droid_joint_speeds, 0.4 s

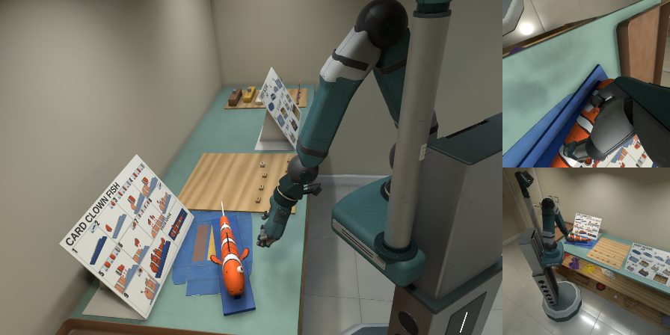R joints -66 13 146 -11 -92, 248 340 954, 73 16 -67, -61 60 -52, 40, tips 15 9 124, 15 85 125, 6 43 73. Torso joints 673. Base. Camera -453 681 1637, 77 -36 -52, -47 -88 -9

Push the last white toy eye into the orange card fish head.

[0.66, 0.06, -0.08, -0.02, 0.61, 0.58, 0.000, 0.000, 0.000, 0.000, 0.000, 0.000, 0.000, 0.000, 0.000, 0.000, 0.000, 0.000, 0.000]
